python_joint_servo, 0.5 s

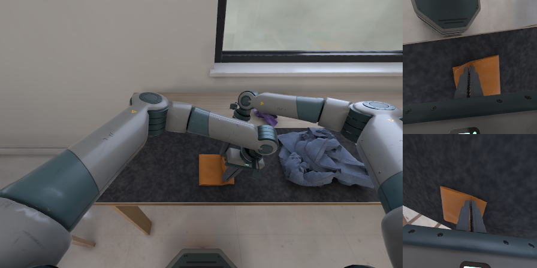R joints 75 32 -94 87 -75 73 46, 563 -101 35, -32 32 -89, 0 -94 -34, 4. L joints 77 -9 -103 90 80 -98 102, 445 -100 32, 0 34 -94, 0 94 34, 3. Torso joints 737. Base. Head 0 49. Camera 135 -2 659, 66 0 -75, 0 -100 0
right.servo_j([1.305, 0.558, -1.646, 1.519, -1.309, 1.276, 0.805])
right.gripper.move(0.004)
left.servo_j([1.340, -0.155, -1.804, 1.570, 1.404, -1.719, 1.776])
left.gripper.move(0.003)
torso.move(0.737)
base.move(0.000, 0.000, 0.000)
head.move(0.000, 0.851)

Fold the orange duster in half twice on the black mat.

right.servo_j([1.330, 0.532, -1.674, 1.515, -1.335, 1.306, 0.858])
right.gripper.move(0.028)
left.servo_j([1.332, -0.117, -1.785, 1.619, 1.377, -1.673, 1.784])
left.gripper.move(0.028)
